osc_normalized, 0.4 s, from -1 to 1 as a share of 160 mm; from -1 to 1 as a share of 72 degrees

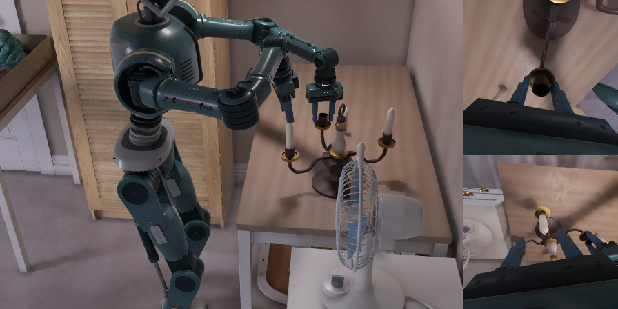R 422 -107 1110, 17 3 -99, -21 98 0, 64. L 543 99 977, 0 -1 -100, -98 -21 0, 42. Base. Camera 398 -1610 1940, -8 84 -54, 100 7 -3

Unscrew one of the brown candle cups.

[0.000, 0.000, 0.000, 0.000, 0.000, 0.000, -0.15, 0.000, 0.000, 0.000, -0.001, 0.000, -0.029, 0.23, 0.000, 0.000, 0.000]
